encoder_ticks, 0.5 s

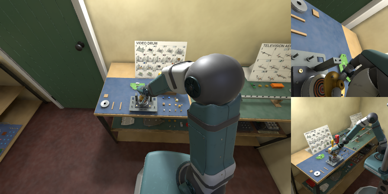R joints -33 22 124 -5 -19, 487 282 93, 17 -13 -98, 67 75 2, 7, tips 18 32 106, 18 61 108, 6 45 63. Torso joints 571. Base. Head 10 53. Camera 13 186 729, 59 11 -80, 18 -98 0
1671,2296,3459,1987,1831,7,18,32,106,18,61,108,6,45,63,571,0,0,2048,2163,2650

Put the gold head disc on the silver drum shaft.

1672,2304,3456,1986,1851,0,18,37,104,20,53,103,6,45,63,571,0,0,2048,2161,2649
